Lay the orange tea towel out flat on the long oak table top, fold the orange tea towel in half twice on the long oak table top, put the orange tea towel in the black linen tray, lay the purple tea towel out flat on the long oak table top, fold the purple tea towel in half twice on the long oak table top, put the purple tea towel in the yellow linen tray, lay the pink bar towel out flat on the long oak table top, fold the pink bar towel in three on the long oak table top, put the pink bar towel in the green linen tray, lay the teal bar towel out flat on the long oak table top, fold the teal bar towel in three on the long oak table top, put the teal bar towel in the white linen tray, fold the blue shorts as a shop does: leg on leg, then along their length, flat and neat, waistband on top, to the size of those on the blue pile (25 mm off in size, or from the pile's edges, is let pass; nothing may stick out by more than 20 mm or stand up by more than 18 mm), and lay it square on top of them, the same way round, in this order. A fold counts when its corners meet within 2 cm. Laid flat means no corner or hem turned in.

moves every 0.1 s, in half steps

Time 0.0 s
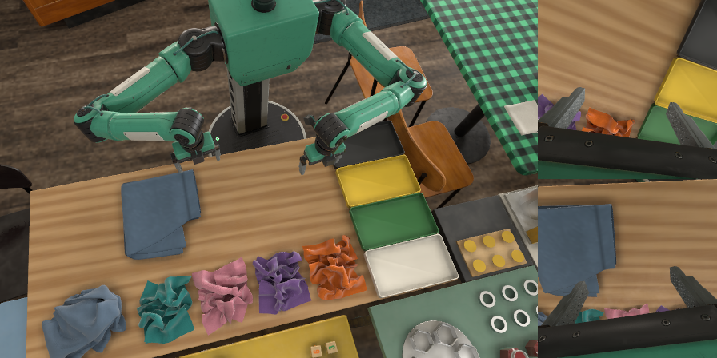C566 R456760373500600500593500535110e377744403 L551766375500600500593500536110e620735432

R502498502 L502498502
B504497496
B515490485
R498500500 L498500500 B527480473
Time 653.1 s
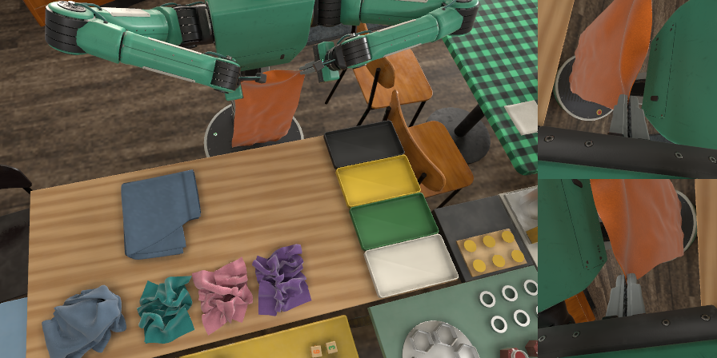C566 R484737434508583555519553417002e391664415 L537736447441574532480448583002e652699471

hold
hold
hold
hold
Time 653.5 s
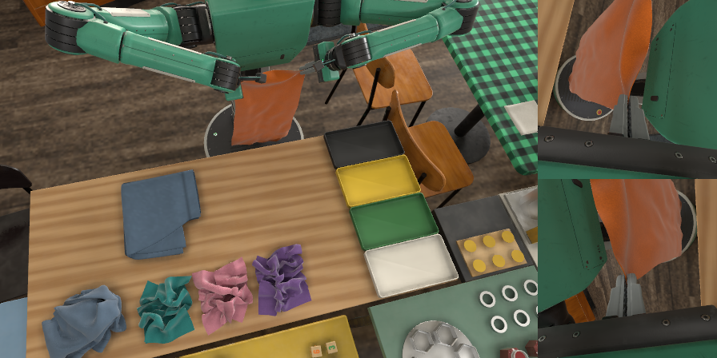C566 R484737434508583555519553417002e391664415 L537736447441574532480448583002e652699471

hold
hold
hold
hold
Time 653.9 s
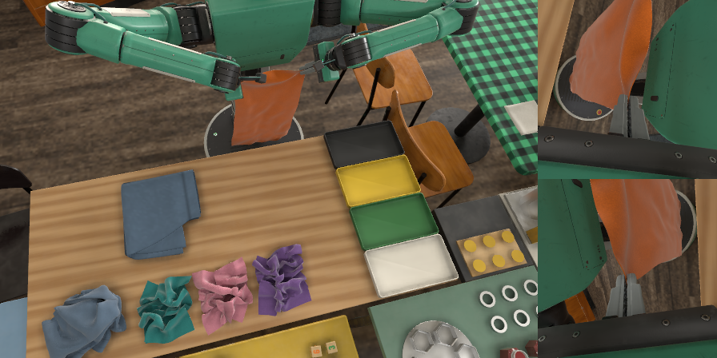C566 R484737434508583555519553417002e391664415 L537736447441574532480448583002e652699471

hold
hold
R502498480494500497500 L504500478496502500500
R508498459490500497500 L510500457490502497500
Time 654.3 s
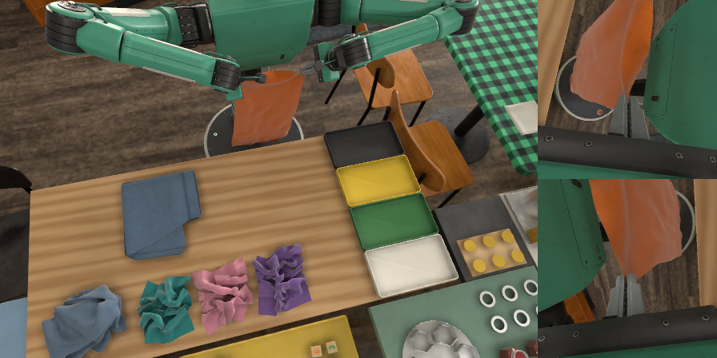C566 R485737432509584554520551416002e391664415 L537736445441574532480449584002e652699470

R511500449488500497500 L513500445488500497500
R511502449486498497500e515494495 L515498445488500497500
R511500451486498497500e514492497 L515500449488500497500
R511498451486500499500e515494495 L513500451486500497500e493492489
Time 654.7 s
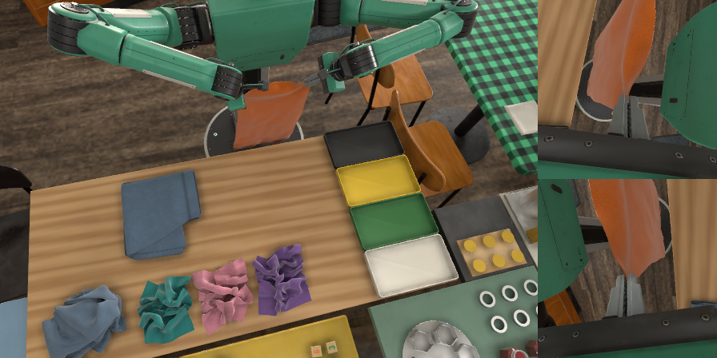C566 R487737421510588546522543412002e393664414 L541737433443578526480456588002e651699468

R511500449486500499500e513498491 L511502449486500497500e493492489
R509500447488500497500e513500489 L511500447486500497500
R509502447488500497500e511500491 L511502445486500497500
R509502449486500497500e513500491 L511502445488500497500
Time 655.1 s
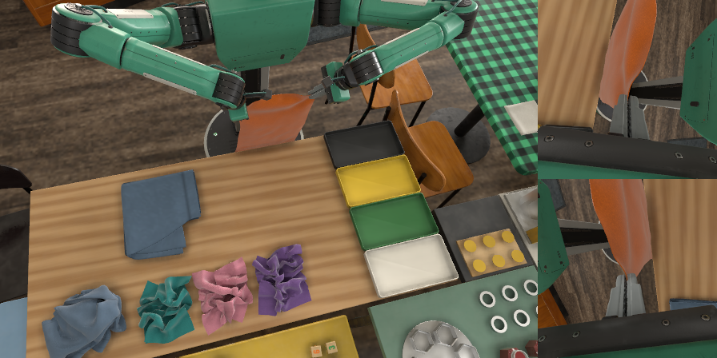C566 R489738409512592538522535409002e396663413 L543737421445581518479465591002e649697465

R511504449488500497500e515502487 L511502447490500497500
R513506449492500497500 L511504449492500497500
R513508447494500499500 L511506449494498499500
R513510447494500499500 L513508449494498499500
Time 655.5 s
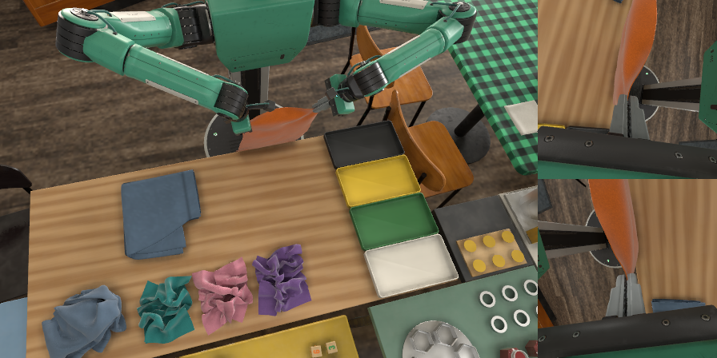C566 R492739397513594533523529407002e400664409 L546738409446583514478471593002e647698461

R513510449494500497500 L513508449492500499500
R513510451492500497500e524506484 L511506451492500497500
R511508451492500499500 L511506451494500497500
R511506451494502499500 L511508453494500499500
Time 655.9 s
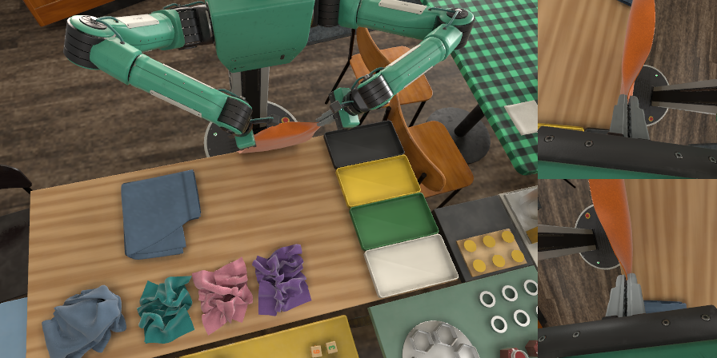C566 R495741386514595528523525406002e404666406 L549740398447584510478475594002e645699457

R511508449494500497500 L511508449494500499500e486502479
R513508449494500497500 L511508447494500497500e484498476
R511510453494500499500 L509510451494500497500
R510512457 L510516457
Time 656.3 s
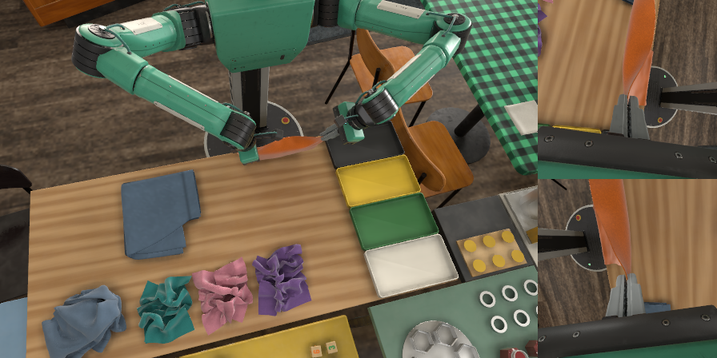C566 R498743374515596525523521405002e408668402 L551742387448585507478479595002e642700452

R510516459 L510520459
R510516457498500500500e528514481 L512518457498498500500
R510516457496500498500e528514481 L510516457496500500500
R510516457 L510516457
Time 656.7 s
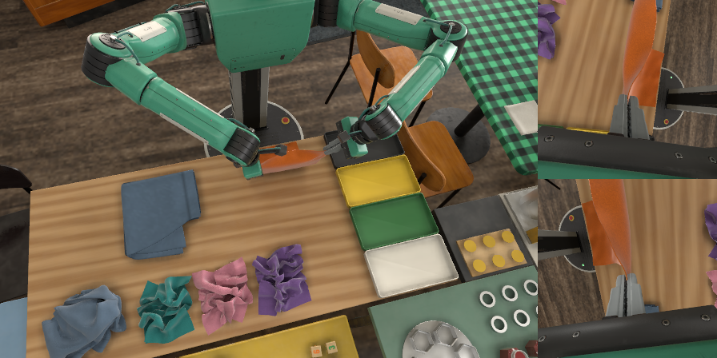C566 R500747365515596524523520405002e413671398 L554747377447585506478480595002e640703448

R510516457e521532474 L510516457
R510518459498500500500e519542470 L510518457498500498500
R508520459496500500500e521538474 L510518457496498498500
R508518457 L508516459
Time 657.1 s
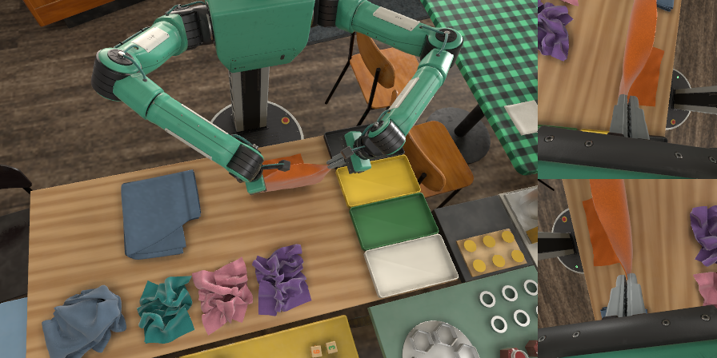C566 R502751355516596523523519405002e417678393 L556751367448585505478481596002e636705443

R510518461 L508518463496500500500
R510520465 L507520467
R509522467496500500500 L507522467
R509520467 L507522467498500500500
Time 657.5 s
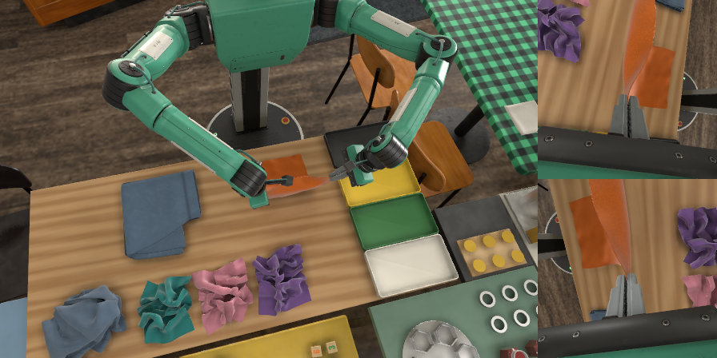C566 R505756346516596521523517404002e422683389 L558755359448585504478483596002e633708438

R507520467 L505522466496500500500e478510476
R507522469498500500500 L507520467
R507522469496500500500 L507520467
R507522467 L508522465
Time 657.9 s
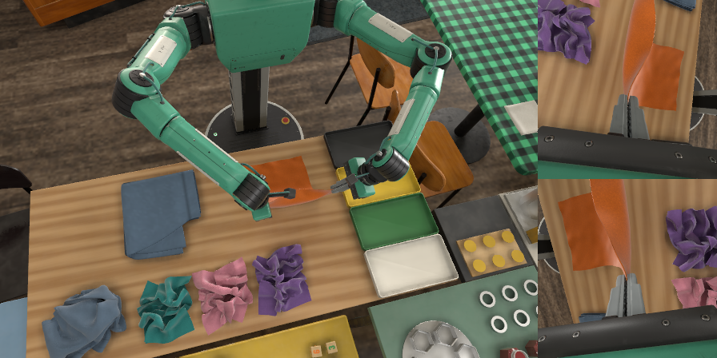C566 R506761339516597520523516404002e427687387 L560761351448585502478484596002e629710434

R507522467 L508520465496500498500
R507522467496500500500 L509520467
R507522471 L509522473496500500500
R507524475496500498500 L506524477496498500500
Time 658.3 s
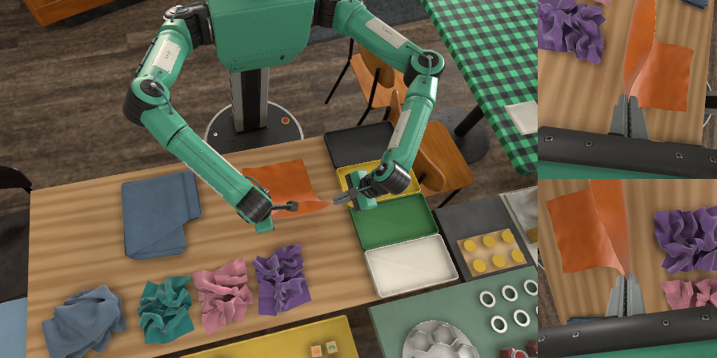C566 R508766331516597519524514404002e432692384 L562766343449586501478486597002e624714430

R504524476496502498500 L504524478496498500500
R504524478496500500500 L504524478496500500500
R504522476494500499500e529522493 L504522476496500498500
R506524477e531522493 L506522477494500497500
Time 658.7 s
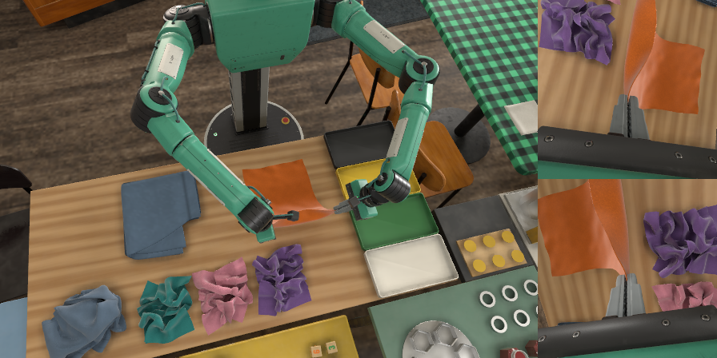C566 R509772326517597516523512403002e436697383 L563771338449586499477488597002e621717427

R506524477496500498500 L504524478
R506522480496500500500 L504524478496500500500
R501514488 L501514488
R500502498498500500500
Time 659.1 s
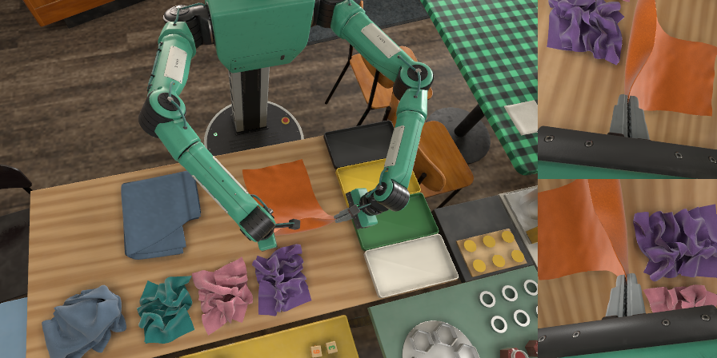C566 R511777321518597514523510403002e440700381 L564776333449586497478490597002e618720425

hold
L500498504
hold
hold
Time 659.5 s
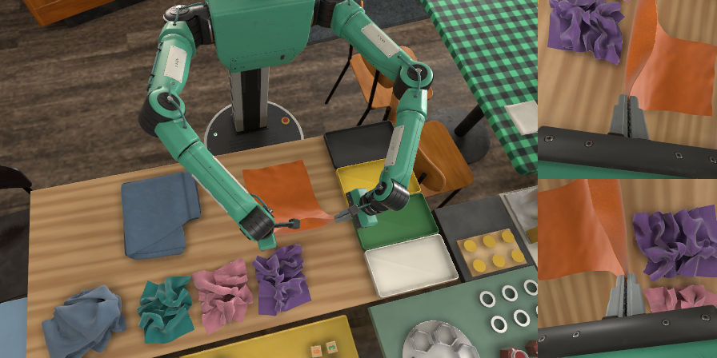C566 R511776321518597514523509403002e439700382 L564776333450586497478491597002e618720425

hold
hold
hold
R492498515497500492500 L494500518494500495500
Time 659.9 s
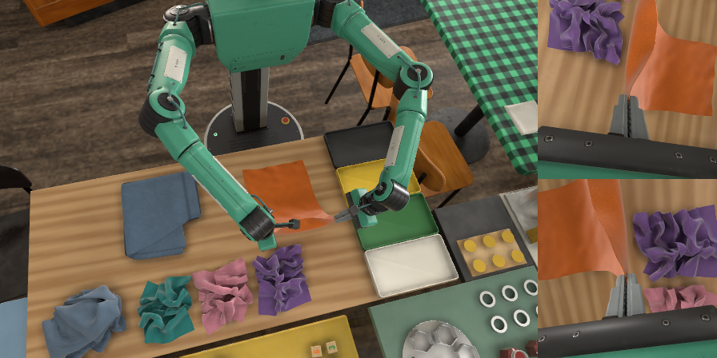C566 R511777322518597514524509403002e439700382 L564776333450586496478491597002e618720425

R485500529494500483500 L489502531491500493500
R480498536494502477500 L486502537491500491500
R482498536494502477500 L487500535491500491500
R483502534494500479500 L489502533491500491500
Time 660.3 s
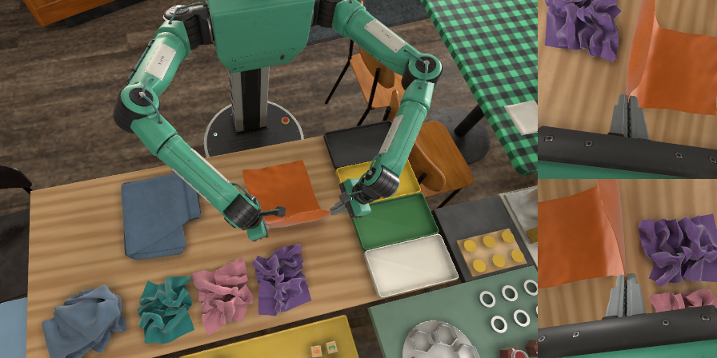C566 R507777329533594508523500403002e424698384 L561777341456589490477500597002e625717430

R485502535494500481500 L491504533491500493500e517484514
R486500537493500485500 L492502535490500495500
R488498539493500493500 L492500537490500497500
R490500539492500497500 L492500539492500497500
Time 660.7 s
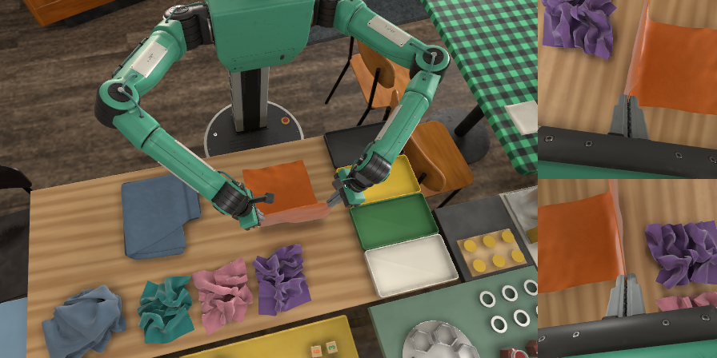C566 R504778336541591504523493403002e411698387 L559778348459590484477507597002e630714435

R492502537490500499500 L492500537492500497500
R490502537490500497500e481482512 L492502537492500497500
R492500537492500497500e483484512 L492502537490500499500
R492500539492500497500e477498510 L490500537490502499500
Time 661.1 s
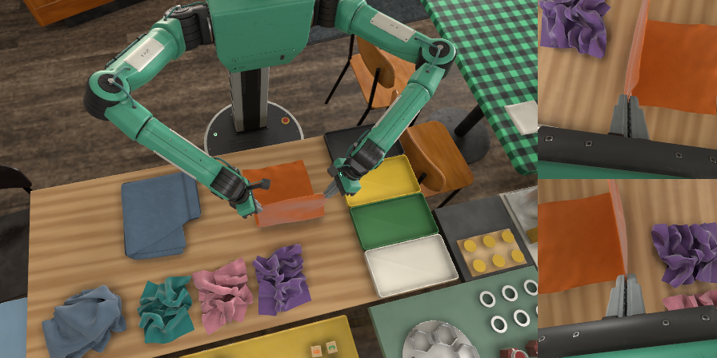C566 R503778344543590497523486404002e406693390 L557779356460589478477514596002e635712440

R492502539490500499500e471508509 L492498537492502497500
R490502537490500499500e475506510 L490500537492500497500
R490504537492500497500e475508510 L492502539490500497500
R492508537490500497500e475514508 L492506537490500499500
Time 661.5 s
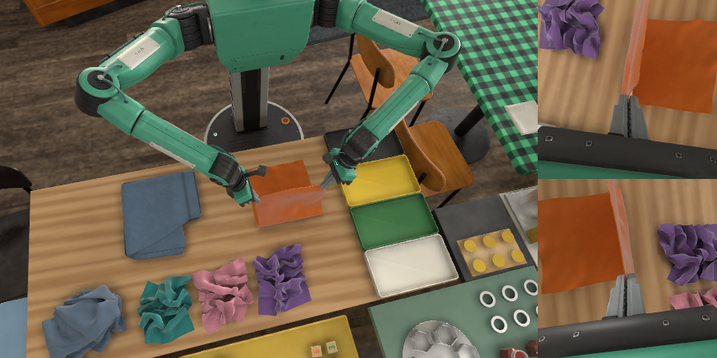C566 R501779351544589491522479405002e399694393 L556779363462588472478521595002e639710445

R490514537490498497500e477512506 L492510535490500499500
R490516537490500497500e479516506 L490516535490500497500
R490516535490500497500e477524506 L489516535490500497500
R490516537490500499500e473532505 L490518537490500497500
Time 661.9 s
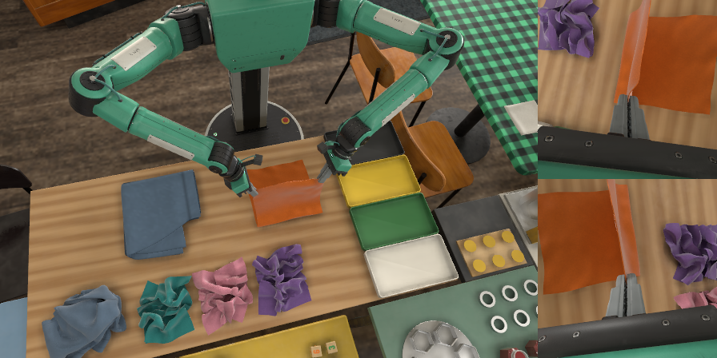C566 R499783359546588485522472407002e394697395 L554783370463586465478528593002e641710448

R490514535490500499500e473532505 L492516535490500497500
R490514537490500497500 L492518537490500497500
R490514537490500497500 L492518537490500499500e507506509
R490514535490500497500 L492516535490500499500
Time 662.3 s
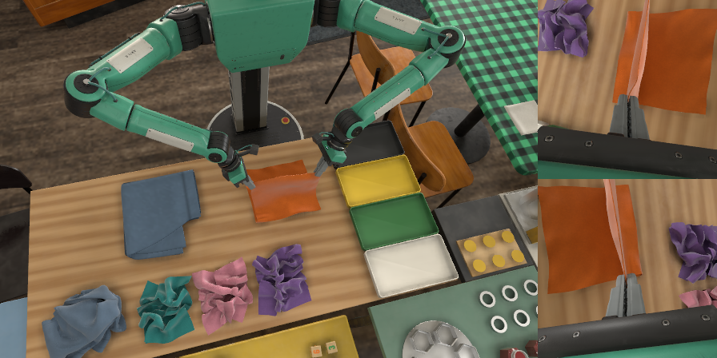C566 R497786366547585478522465409002e388701397 L552787378464584459479536591002e644711451

R492516535490500497500 L492516535490500497500
R491520531488500497500 L493518533490500497500
R491520527488500499500 L495520530488500497500
R493524527490500499500 L495524530488500497500
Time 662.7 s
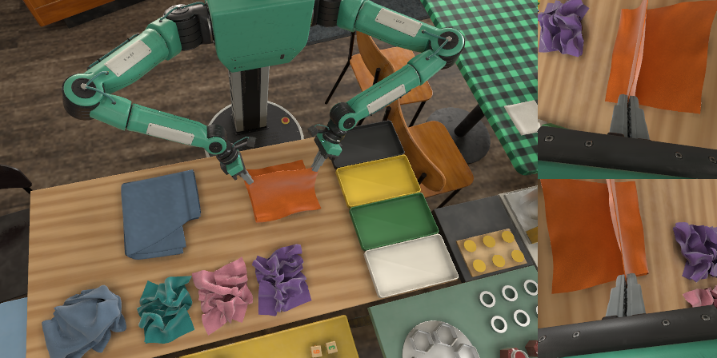C566 R496791373549583472521457412002e385706398 L551791384466581452480543588002e646715453

R495524526488500497500 L495524530488500497500
R493524527488500497500 L493524527490500497500
R493522527488500497500 L493524525490500497500
R493520527490500497500e494522501 L493524527488500497500e504534504
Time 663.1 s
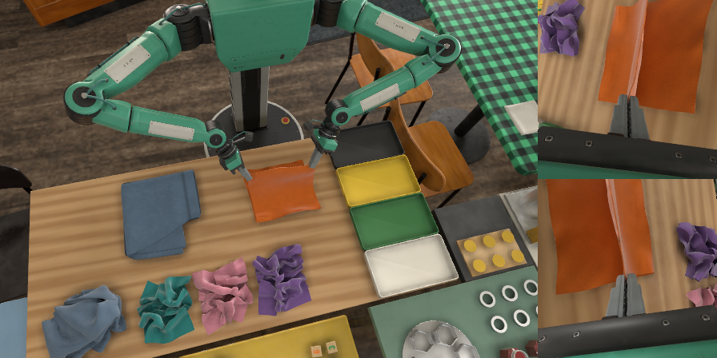C566 R494796378551579465520450416002e382715399 L549797390467578446481550584002e647723455

R493522529490500497500e487546507 L493524527488500497500e504534504
R493522527488500499500e481566512 L495524528488500497500e501538506
R493524527488500497500 L493522527490500499500e503540510
R496522524490500497500 L494520523492498499500e503534508
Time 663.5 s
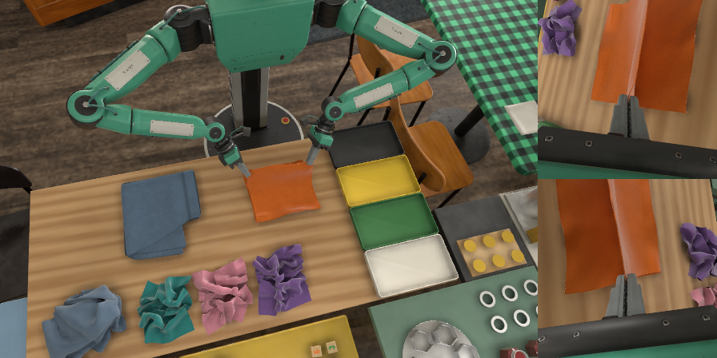C566 R493801384552575459519443420002e378725401 L548802395469574440481557580002e648730457

R496520520492500497500 L496520522492500497500e499530506
R496520518494500499500e493536507 L496522520492500497500e500530504
R496520520494500499500e489546513 L494522520492500499500e499536508
R498518522492500497500e481570526 L490520521494500499500e503572530
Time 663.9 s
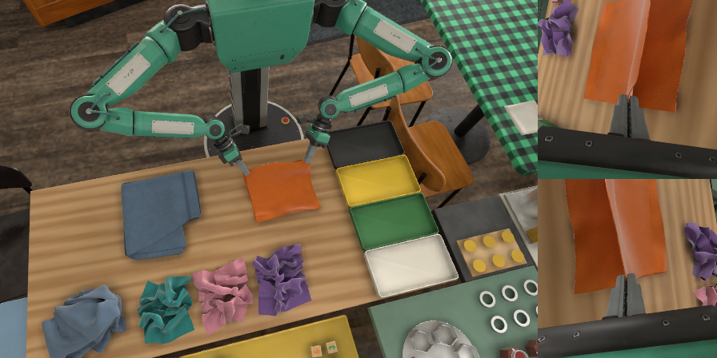C566 R492806387553573456519439423002e377733403 L547806399470571436482561577002e648738459

R498516520492500497500e474588542 L492516519494500499500e504606557
R502516520494498497500e475602552 L490514517494502499500e497626570
R504510517496498498500e478602558 L491508513492502499500e486624577
R495510510496502498500e479596566 L501510512494500499500e480618584
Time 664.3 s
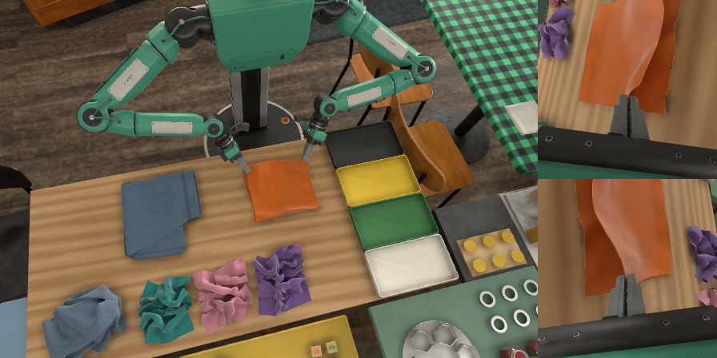C566 R493809391554570454519437425002e372754413 L545809402469569434483564575002e648762472

R495510510494500499500e485592571 L497510510494500499500e465620587
R503510512494498497500e495594572 L485506509494502499500e445626587
R503508510494500497500e502594579 L489506507494500499500e430624594
R489512507496504500500e502586585 L511514511496496498500e425610605
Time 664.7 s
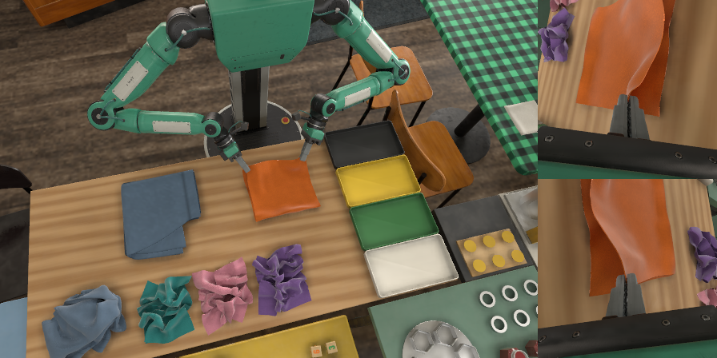C566 R492811392555568452518434427002e370773429 L544811404469567433484566573002e637787491

R485510505e500554560 L517514512e448568577
L509506507e477526532
L502500498500498500500e494506503
Le498502498
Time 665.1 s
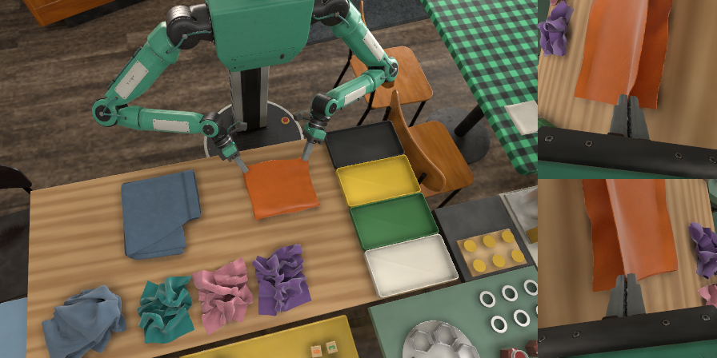C566 R491813393554568451517434427002e370780437 L546813405471567432483567573002e631796502

hold
hold
L500498504
R500496502 L500498504
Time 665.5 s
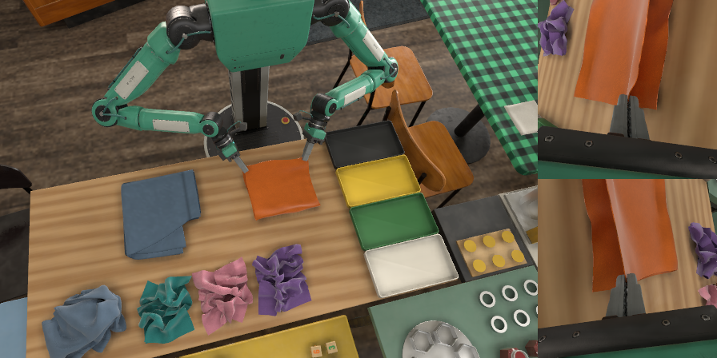C566 R491812393554568451517434427002e370780437 L546813405471567432483567573002e631796501

hold
hold
hold
R499504508502500502500 L499504506502500500500
R497512512506500503500 L499510512506500501500
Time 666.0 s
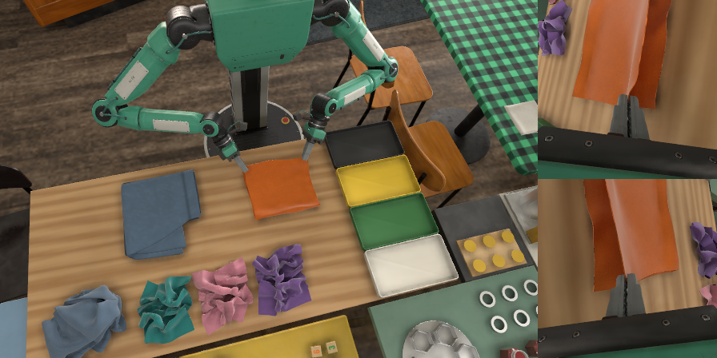C566 R491813393553569451518435426002e370780436 L546814406471568433483566574002e631796502

R497514514508500501500 L499514514508500501500
R497514514508500501500 L497514514508500503500
R496514516506500503500 L497516512506500503500
R497514514506500503500 L499516512506500501500
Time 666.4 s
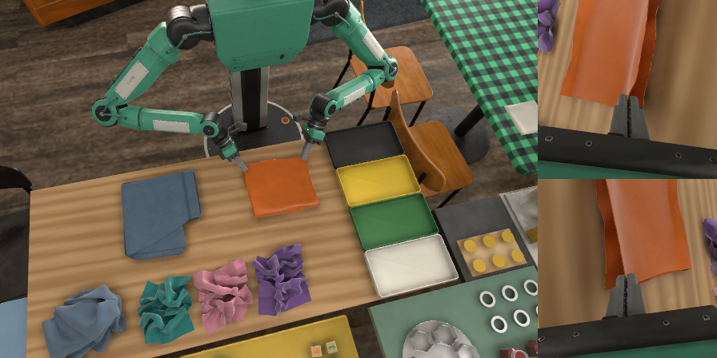C566 R490816396553572455519439423002e370780437 L545817408470571436482561577002e631796503

R497512512 L499512510504500500500
R497512508502500500500 L497510508
R497512508 L497510508
R497512508 L497510508
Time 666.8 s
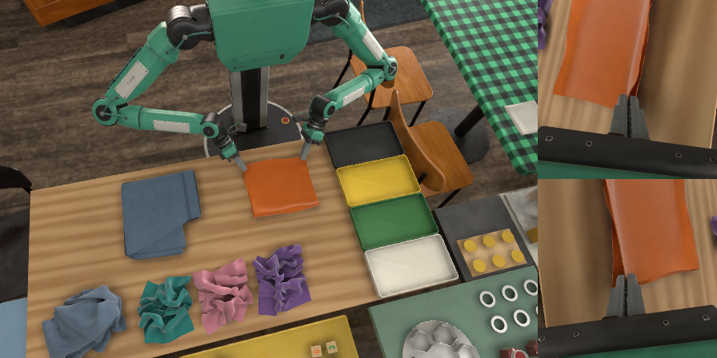C566 R490819398552573456519440422002e370780438 L545820409470572437482560578002e631797504

R497510508 L499510508
R497508506 L499508506
R498504504 L500504504
L500502502
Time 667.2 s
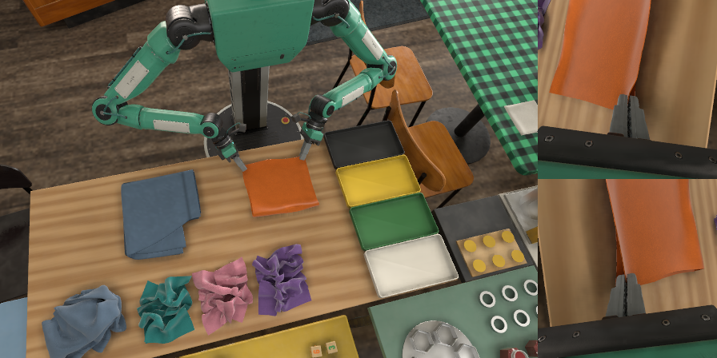C566 R489821398552573456519440422002e369781439 L545821410469571437482561578002e630797505

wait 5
R500500500
hold
hold
hold
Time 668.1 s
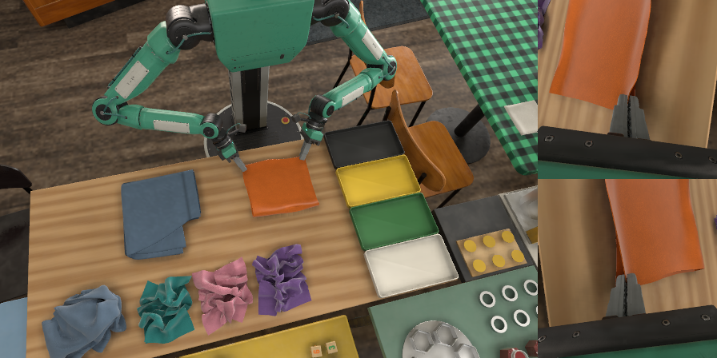C566 R489821398552573456519440422002e369781439 L545821410469571437482561578002e630797505

R500498502500500500514 L500500502502500500514
R500498502500500500510 L500502502502500500510
hold
hold
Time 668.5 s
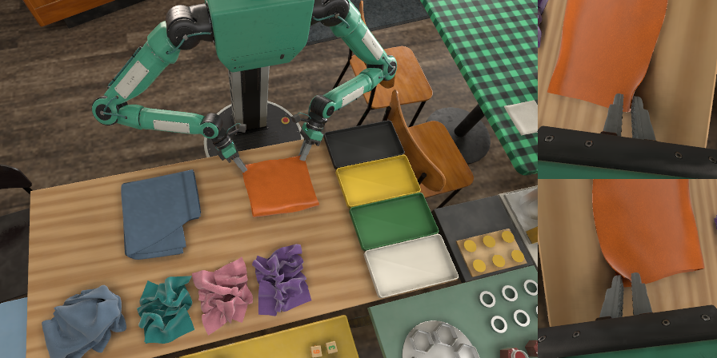C566 R489821398552573456519440422012e369781439 L545822410469572438482560578012e630797505

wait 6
L500498500
hold
hold
hold
R499492508 L499494508
R496486516 L497488514
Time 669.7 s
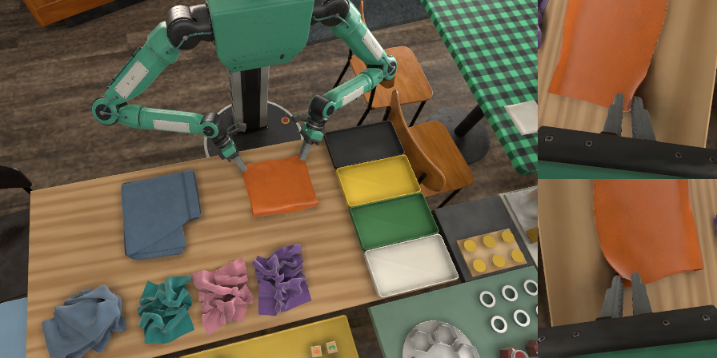C566 R489820399553573457519440422012e369781439 L544821411469572438482560578012e630797505

R496484518 L496484516
R496486518 L496484518
R496486516 L498486516
R496484516e499506510 L498484516
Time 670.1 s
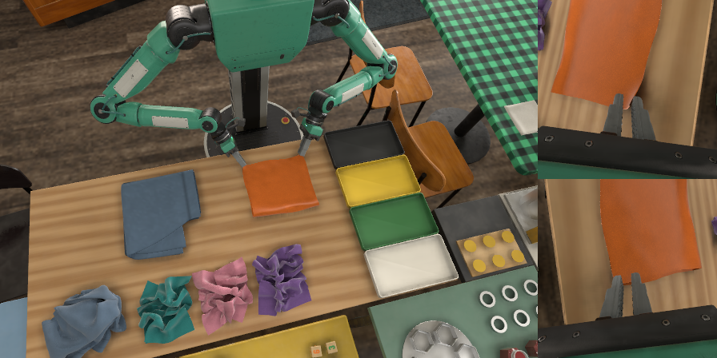C566 R488817402552573456519440422012e368780440 L544818414469572438482560578012e631796506

R497476510508500503500e502502496 L499476510508500503500
R500470504516500504500 L500468504516500504500
R500466500520500504500 L500464500520500504500
R500464500522500506500 L500466502522500504500
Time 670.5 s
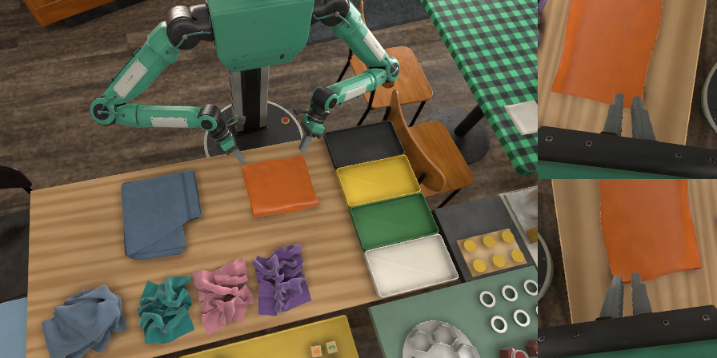C566 R488811403550579465520450416012e369779437 L544811415468578446480550584012e632795500

R502464496523500506500 L500466498523500506500
R503466492523500506500 L501470494523500506500
R503470488523500506500 L503472488524500504500
R505470488523500506500 L503470488524500504500
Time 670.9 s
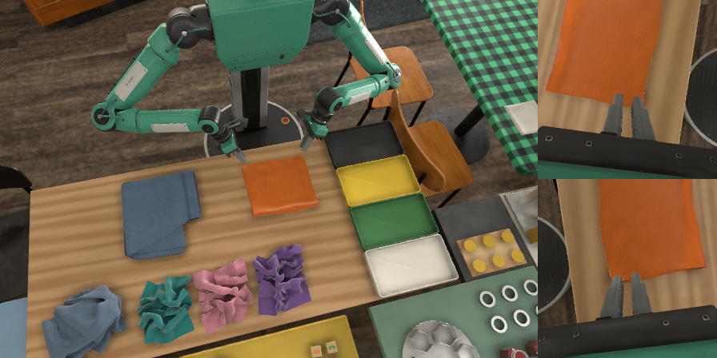C566 R489804401546586480522467408012e373776428 L544805413465585461479534592012e631793489

R503470488523500506500 L503468488523500506500
R501470492522500504500 L503470490523500506500
R500480496514500503500 L501480494
L500490498504500500500
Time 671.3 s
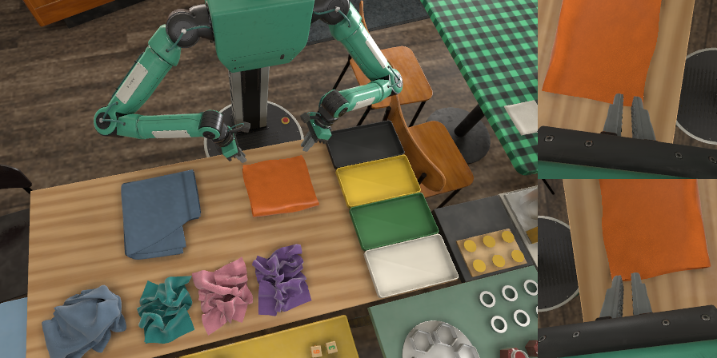C566 R489800399544590491523479405012e377774422 L545800411462588472478521595012e630791480

hold
hold
R500498502500500500540 L500500502500500500540
R500498502500500500540 L500500502500500500540
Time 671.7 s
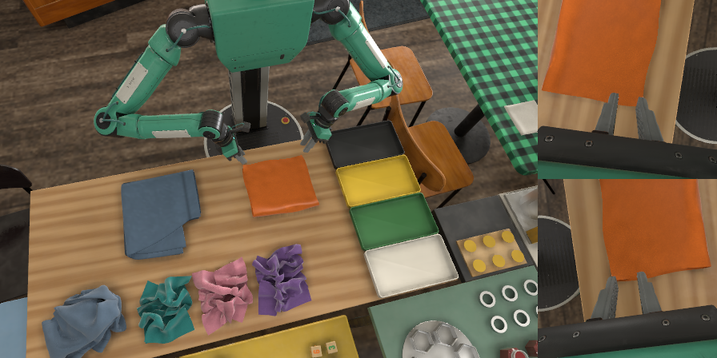C566 R489800399544590491523480405037e377774421 L545800411462588472478521595035e630791480

R500498502500500500540 L500500502500500500540
R500498502500500500532 L500498502500500500534
hold
hold
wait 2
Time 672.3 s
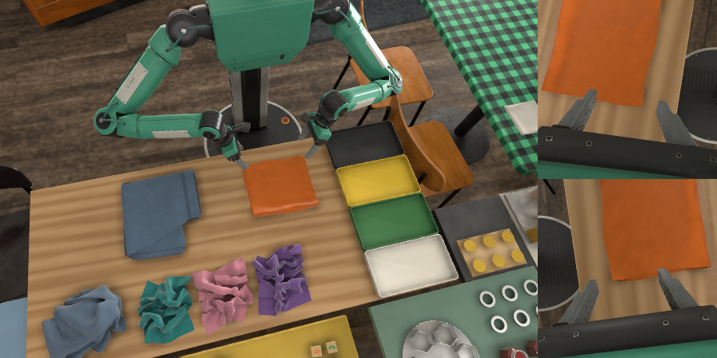C566 R489799399544590491523480405080e377774421 L545800411462588472478520595080e630791480

R515500471505500509493 L503500472509500493493
R528498442510500517500 L504500440519498486500
R535498427514502521493 L505498424524498484493
R533498431514502523493 L505496428524498484500
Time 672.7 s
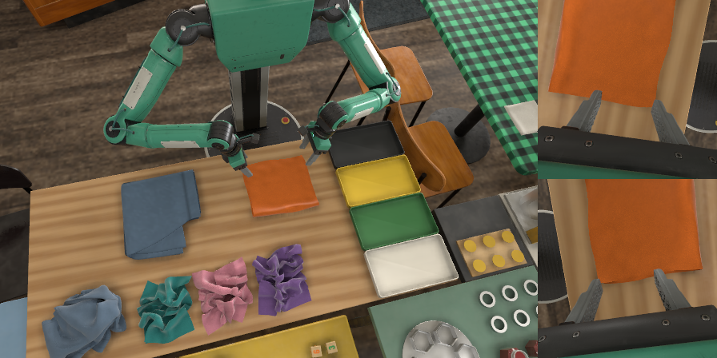C566 R493800389534594497524489404069e388775411 L545801400469593482478511597067e625789466

R532494437514502523493 L503492434522498482493e473452405
R530496439512502521493 L503494434520498484500e487432408
R528514436507502513493 L507514430511498489493e494440435
R522536436502500504493 L511538431e489474465
